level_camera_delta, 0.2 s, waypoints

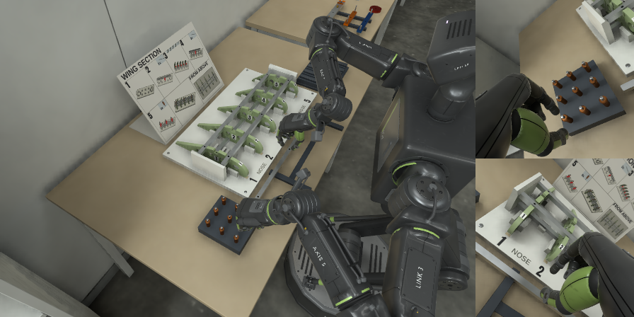R 166 759 656, 0 100 1, -90 -1 43, 11, tips 15 28 125, 15 65 126, 6 43 74, -10 40 66, -22 39 60. L 42 759 379, -1 100 0, 91 1 -41, 11, tips 15 -29 124, 15 -66 125, 6 -43 74, -10 -40 66, -21 -39 60. Base. Camera 884, 0 78 62, 100 0 0

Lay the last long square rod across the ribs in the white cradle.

R500500499500500500499t500499500i500500500m500500499r500500500l500500500 L500500499t500500500i500501500m500500500r500500500l500500499 B494443482
